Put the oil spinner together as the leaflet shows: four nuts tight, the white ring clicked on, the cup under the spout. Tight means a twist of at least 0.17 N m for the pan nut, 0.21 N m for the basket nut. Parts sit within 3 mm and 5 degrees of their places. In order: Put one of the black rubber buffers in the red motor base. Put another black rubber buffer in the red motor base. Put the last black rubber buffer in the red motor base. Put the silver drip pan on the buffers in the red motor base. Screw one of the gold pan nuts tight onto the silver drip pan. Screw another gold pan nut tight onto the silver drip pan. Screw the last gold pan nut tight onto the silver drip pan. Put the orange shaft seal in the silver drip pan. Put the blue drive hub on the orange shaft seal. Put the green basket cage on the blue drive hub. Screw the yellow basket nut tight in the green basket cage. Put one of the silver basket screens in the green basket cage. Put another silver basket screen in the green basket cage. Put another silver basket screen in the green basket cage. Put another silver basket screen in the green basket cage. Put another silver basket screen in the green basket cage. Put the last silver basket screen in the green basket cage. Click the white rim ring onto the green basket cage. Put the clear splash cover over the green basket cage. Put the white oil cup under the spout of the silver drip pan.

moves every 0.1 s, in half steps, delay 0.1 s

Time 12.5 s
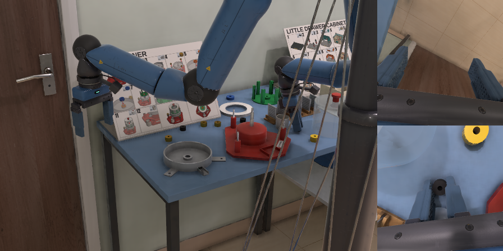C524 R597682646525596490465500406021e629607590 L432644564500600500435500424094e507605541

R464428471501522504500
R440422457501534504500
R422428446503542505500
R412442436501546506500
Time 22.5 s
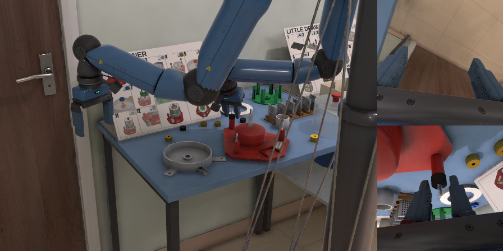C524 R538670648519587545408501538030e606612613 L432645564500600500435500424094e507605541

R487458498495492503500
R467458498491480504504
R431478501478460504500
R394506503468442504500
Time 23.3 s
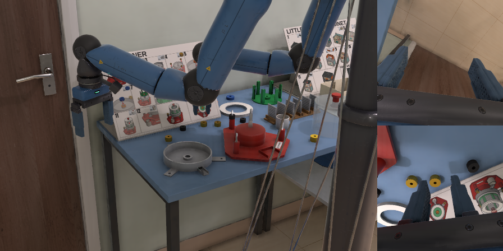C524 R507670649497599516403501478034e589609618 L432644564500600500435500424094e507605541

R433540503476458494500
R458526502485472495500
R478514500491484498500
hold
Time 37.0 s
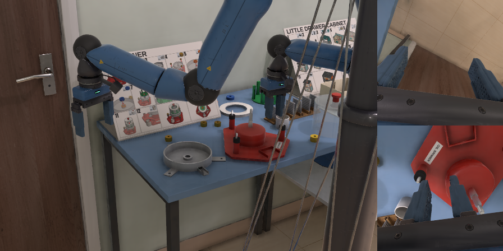C524 R566658617499600500411500454035e648604608 L433644564500600500435500424094e507605541

R380506450500480500500
R379516455498478500500
R382522458498478500500
R382526460498478500500
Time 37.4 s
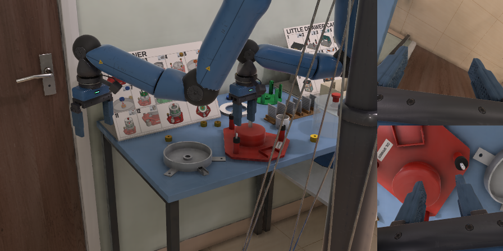C524 R540660607500600500420500441047e622611613 L432645564500600500435500424094e507605541

R380530463500478500500
R381532465500478502500
R386534468498480502500
R396532470498482502500
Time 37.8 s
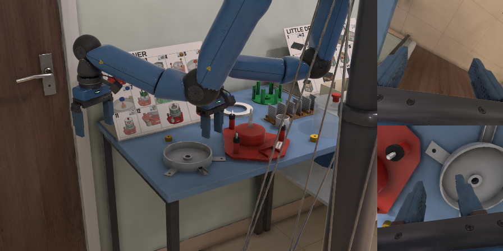C524 R514667598501600500430501428047e596611610 L432645564500600500435500424094e507605541

R418526478500486502500
R446518486500490502500
R472510493498494502500
R489504498
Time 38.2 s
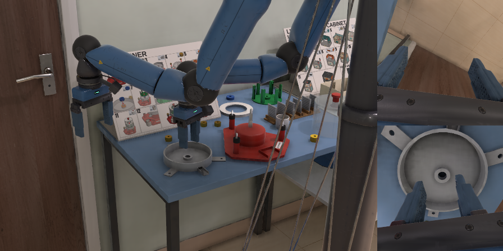C524 R498672594500600500438501422047e578605607 L432645564500600500435500424094e507605541

hold
R500500502500500500500
hold
hold
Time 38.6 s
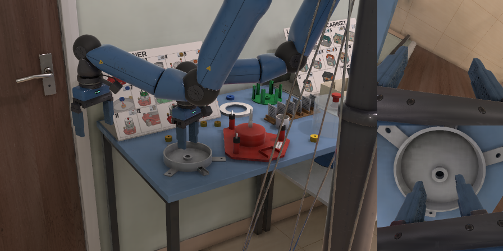C524 R498672594500600500438500422047e576605607 L433645564500600500435500424094e507605541

R500512500
R500528500
R502538502
R502544502
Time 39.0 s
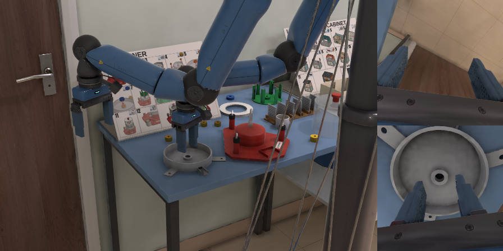C524 R498677594500600500438500422047e576605607 L432645564500600500435500424094e507605541

R500542502
R500532500
R500516500
hold
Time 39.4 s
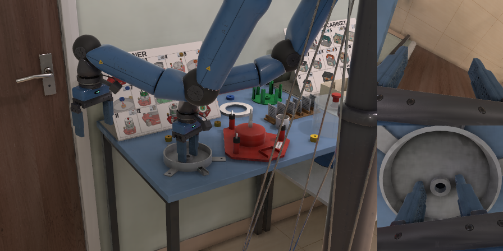C524 R498685594500600500438500422047e574604607 L432645564500600500435500424094e507605541

R500500500500500500460
R500500500500500500460
R500500500500500500460
hold
R502500500500500500469
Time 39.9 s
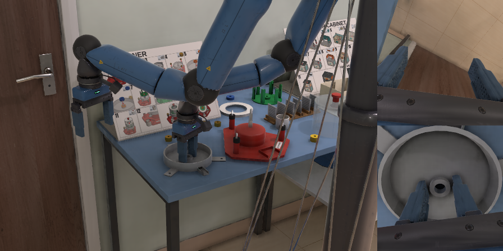C524 R498685594500600500438500422031e574604606 L432645564500600500435500424094e507605541

hold
R500500500
hold
hold
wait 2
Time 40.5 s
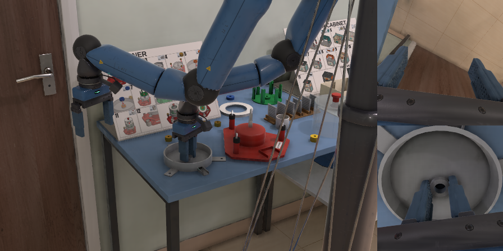C524 R498685594500600500438500422028e574604607 L432645564500600500435500424094e507605541

R500488500
R501470504500498500500
R507444513
R516422521500496498500
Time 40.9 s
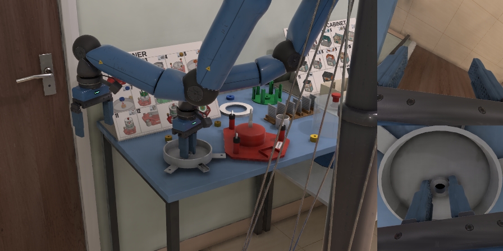C524 R499678595500600500439500421028e577605607 L432645564500600500435500424094e507605541

R533410532497496496500
R551406541497496496500
R566416546
R581428547
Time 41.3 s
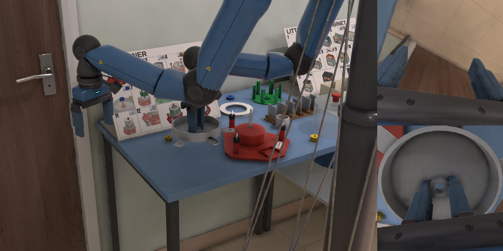C524 R507661602501600498441499419028e584608610 L432645564500600500435500424094e507605541

R593446547502502498500
R603460547
R609476548502504500500
R609488548
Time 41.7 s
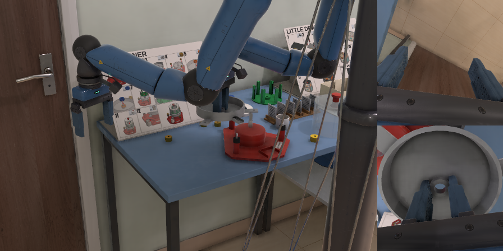C524 R527650613501600498440499420028e601612613 L432645564500600500435500424094e507605541

R600500543502502500500
R585506536502502502500
R560506527
R534504516
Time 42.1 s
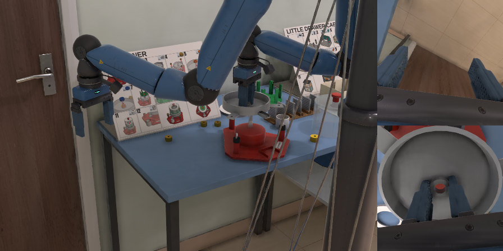C524 R548650621500600499439499421028e622611611 L433644564500600500435500424094e507605541

R516504507
hold
hold
hold
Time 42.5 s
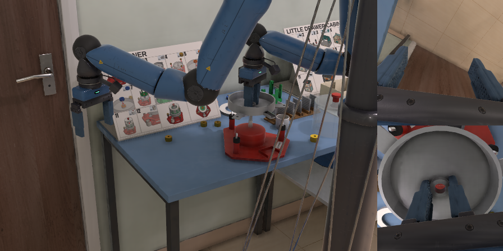C524 R550651623500600500439500421028e627611610 L432645564500600500435500424094e507605541

R500512500
R500526500
R502542500
R502548498
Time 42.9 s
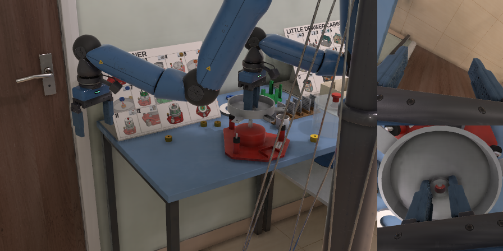C524 R550655623500600500438500421028e628611610 L432645564500600500435500424094e507605541

R500540498
R500526500
R500520500
R500520500
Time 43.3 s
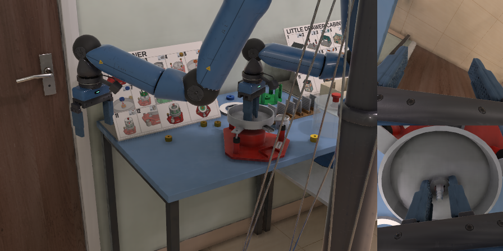C524 R551664623500600500438500421028e629610610 L432645564500600500435500424094e507605541

R500520500
R500518500
R502510500
hold
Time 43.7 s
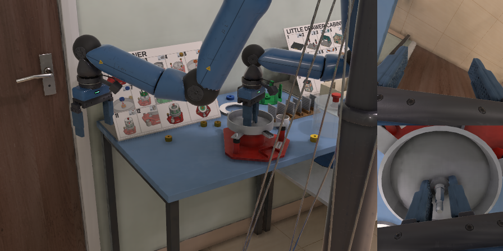C524 R550668623500600500438500421028e629610610 L432645564500600500435500424094e507605541

R500498500
hold
R500500500502500500514
R500500500502500500511
hold
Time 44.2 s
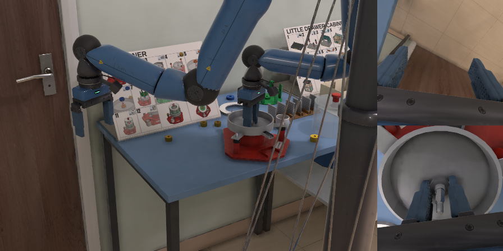C524 R550668623500600500439500421028e629610610 L432645564500600500435500424094e507605541

hold
hold
hold
R500498500
R500486500
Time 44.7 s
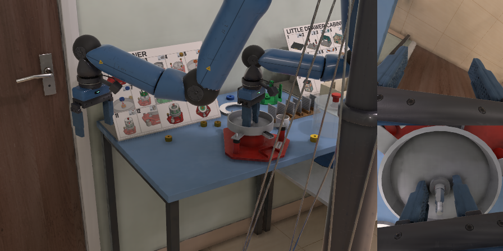C524 R550668623500600500438500421039e629610610 L432645564500600500435500424094e507605541

R498474500
R489464508500494502500
R475460519500486502500
R451462540500474500500
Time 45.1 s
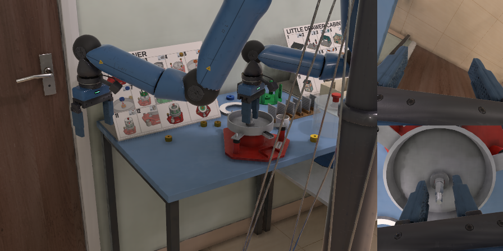C524 R549663624499600501440500420039e628610610 L432645564500600500435500424094e507605541

R431468561500462500500
R421486575500450502500
R423510583502440502500
R437542584502434500500
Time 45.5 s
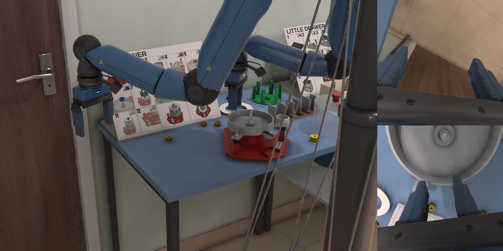C524 R536657636498600500464499407039e612612612 L432645564500600500435500424094e507605541

R455566580502432500500
R477574570502436500500
R493570556502444498500
R500554539502460498500
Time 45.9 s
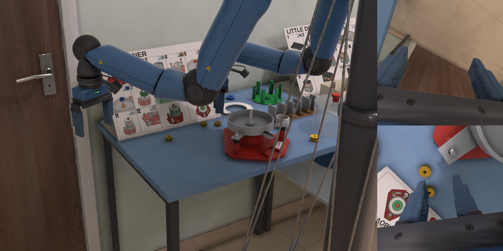C524 R525669653499600499513500401039e598611619 L432645564500600500435500424094e507605541

R502534522502476500500
R504516509
hold
hold
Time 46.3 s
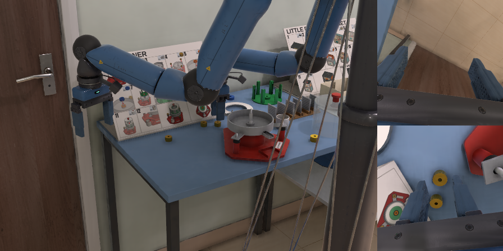C524 R525678659500600500533500406039e595610621 L432645564500600500435500424094e507605541

hold
R500516500
R500530500500498500500
R502534500
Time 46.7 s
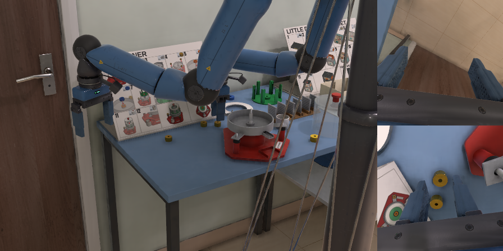C524 R525679659500600500533500406039e595610621 L432645564500600500435500424094e507605541

R500530500
R500518500
hold
hold
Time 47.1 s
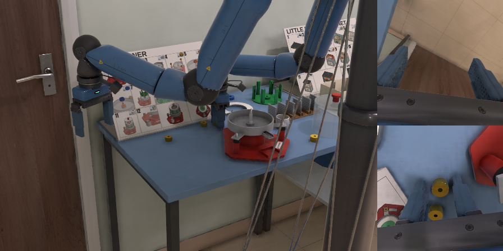C524 R525685659500600500534500406039e594610622 L432645564500600500435500424094e507605541

R502500498500500500462
hold
R500500500
hold
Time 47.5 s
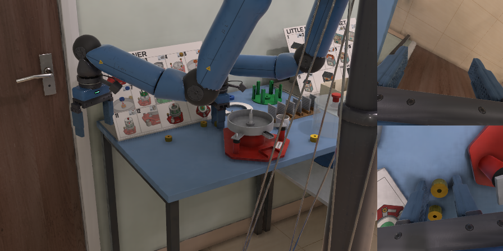C524 R526685659500600500534500406039e594610622 L432645564500600500435500424094e507605541

hold
hold
hold
hold
R500484500
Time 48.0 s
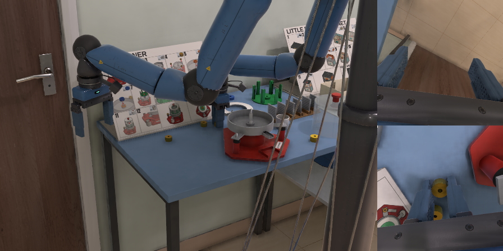C524 R526685659500600500534500406024e594610622 L432645564500600500435500424094e507605541

R502466502500494500500
R513440504500476500500
R525418501500458500500
R541414492500438498500
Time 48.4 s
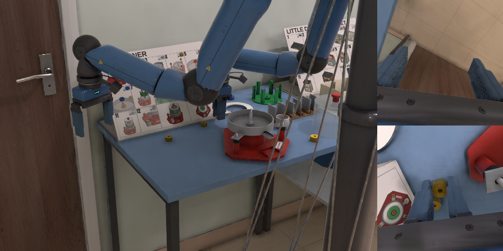C524 R527676660500600500546500411024e596611621 L432645564500600500435500424094e507605541

R557420480500422498500
R565436469500416498500
R569452458500416500500
R573466449500416500500
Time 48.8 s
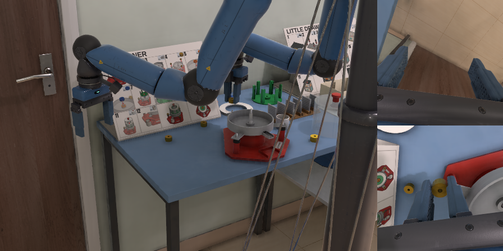C524 R539660655500600500587500450024e606612616 L432645564500600500435500424094e507605541

R576476442500414498500
R577486438500414498500
R579492435500416500500
R580500433500416500500
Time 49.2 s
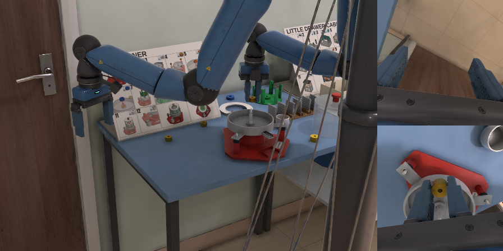C524 R556655642500600501599500513024e623611606 L432645564500600500435500424094e507605541

R578504431500418500500
R571508437500424498500
R562510445498434498500
R545510460498452500500
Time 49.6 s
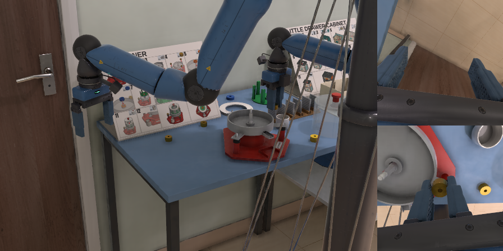C524 R572656627500600501575499567024e645605600 L433644564500600500435500424094e507605541

R527506474500470500500
R512502487
hold
R498500500498500500500
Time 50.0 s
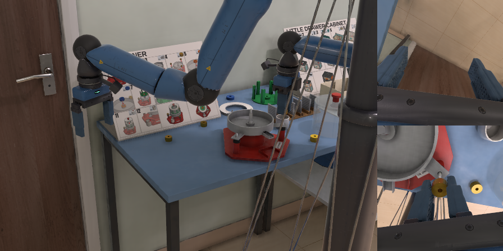C524 R578657623500600501560500580024e655600600 L433644564500600500435500424094e507605541

hold
hold
R502516500
R502532500
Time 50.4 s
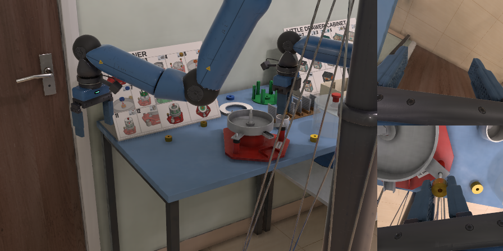C524 R577658623500600500560500580024e654600600 L432645564500600500435500424094e507605541

R502534500500500498500
R500530500
R500524500
R500518500
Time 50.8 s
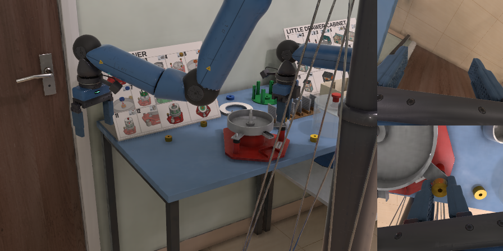C524 R578665623501600500560500580024e654601600 L432645564500600500435500424094e507605541

R502510500
hold
hold
R500502500500548500500
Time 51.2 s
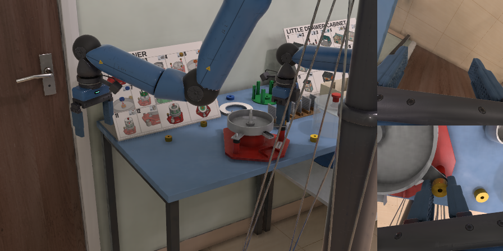C524 R578667623500600500560500580024e654601600 L432645564500600500435500424094e507605541

R500502500500598500500
R500502500500614500500
R500502500500616500500
R500502500500616500500
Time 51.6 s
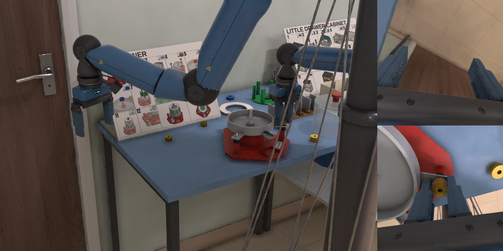C524 R578667623500600500597500524024e654601600 L433645564500600500435500424094e507605541

R500502500500616500500
R498502500500616500500
R498502500500616500500
R498502500500616500500
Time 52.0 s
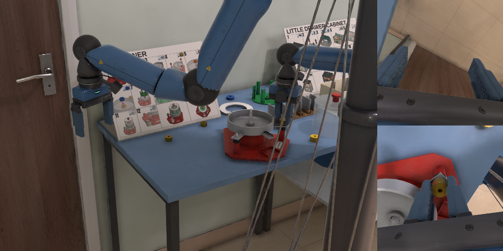C524 R578667623500600500581500441024e654601600 L433645564500600500435500424094e507605541

R498502500500618500500
R498502502500616500500
R498502502500616500500
R498502502502616500500
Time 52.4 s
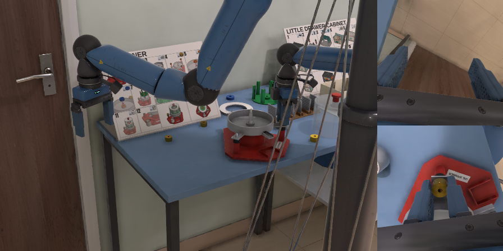C524 R578667623500600500506500400024e654601600 L433645564500600500435500424094e507605541

R498502502500616500500
R500502502500616500500
R500502502502616500500
R500502502500616500500
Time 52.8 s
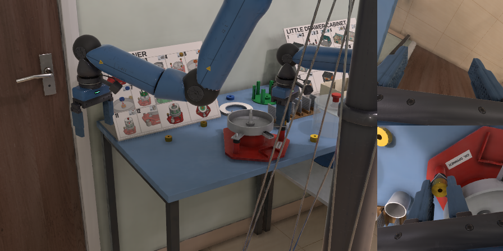C524 R578667623500600500427500431024e654601600 L432645564500600500435500424094e507605541

R501502504500616500500
R500502502502616500500
R500502502502616500500
R502502502500616500500
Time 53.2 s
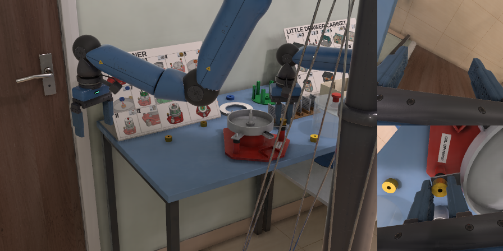C524 R578667623500600501401500511024e654601600 L432645564500600500435500424094e507605541

R502502502500618500500
R502502502500616500500
R502502502500616500500
R502502502500616500500
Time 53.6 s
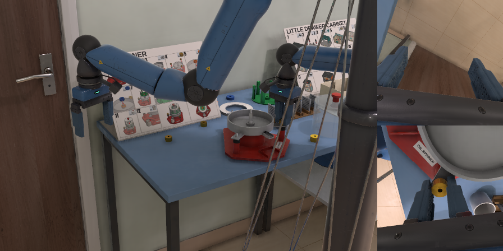C524 R578667623500600500445500583024e654601600 L432645564500600500435500424094e507605541

R502502500500608500514
R502502500500568500506
R502502500500524500500
hold
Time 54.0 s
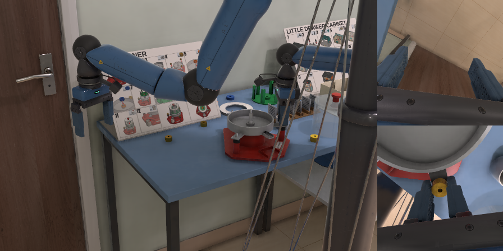C524 R578667623500600500504500600024e654601600 L432645564500600500435500424094e507605541

hold
hold
hold
hold
R500500502500454500500
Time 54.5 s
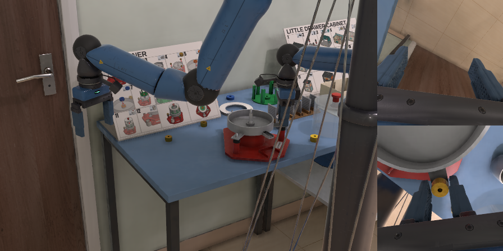C524 R578667623500600500505500600030e654601600 L432645564500600500435500424094e507605541

R500500502500406500500
R500498500500388500500
R500498500500386500500
R500500502500388500500
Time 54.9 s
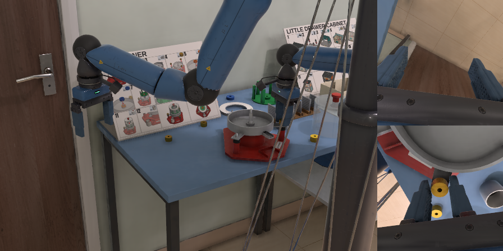C524 R578667623500600500451500587030e654601600 L432645564500600500435500424094e507605541

R500500502500388500500
R498500500500388500500
R498500500500386500500
R500500500500386500500
